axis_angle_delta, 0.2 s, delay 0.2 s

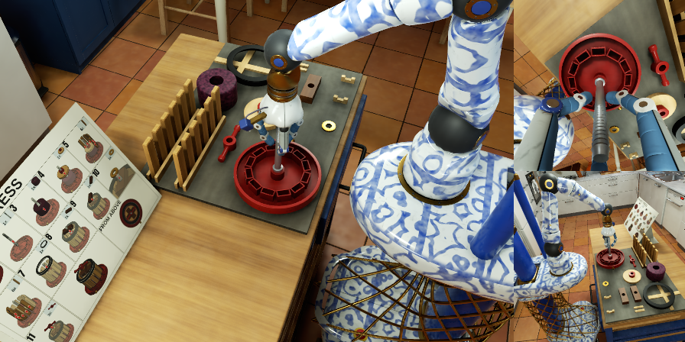R 402 83 153, 0 0 -100, 46 -89 0, 24, tips 0 -20 146, 17 10 147, -17 10 147. Base. Camera 205 748 938, 22 -58 -79, -94 -35 0

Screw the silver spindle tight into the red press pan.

position: 0.0 0.0 0.0; rotation: 0.00 0.00 1.00 50.3; gripper: 2.4; thumb: 0.0 0.0 0.0; index: -0.1 0.0 0.0; middle: 0.0 0.0 0.0
base: 0.0 0.0 0.0
